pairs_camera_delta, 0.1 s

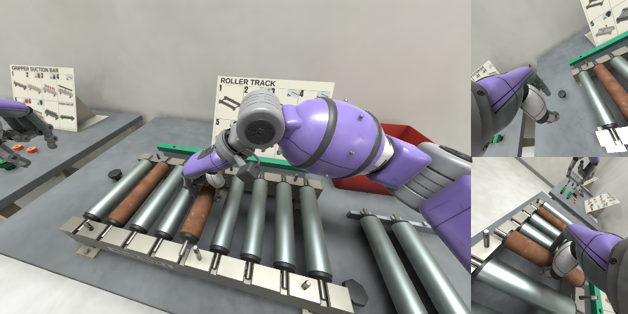R -69 89 365, 0 78 62, -97 -14 17, 20, tips 15 22 124, 16 70 125, 7 45 63, -10 42 56. L -404 -11 320, 0 78 63, 0 63 -78, 26, tips 15 -18 124, 15 -76 125, 7 -43 74, -10 -40 66. Base. Head 0 39. Camera 1204, 0 -78 -63

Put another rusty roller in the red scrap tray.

R: position x=+0 y=-5 z=-4 grip=-15 thumb thumb_x=+2 thumb_y=+28 thumb_z=-9 index index_x=+3 index_y=-27 index_z=-10 middle middle_x=+0 middle_y=+0 middle_z=+0 ring ring_x=+0 ring_y=+0 ring_z=+0 | L: position x=+0 y=+0 z=+0 grip=+1 thumb thumb_x=+0 thumb_y=+0 thumb_z=+0 middle middle_x=+0 middle_y=+0 middle_z=+0 ring ring_x=+0 ring_y=+0 ring_z=-1 | base forward=+0 left=+0 turn_left=+0.0
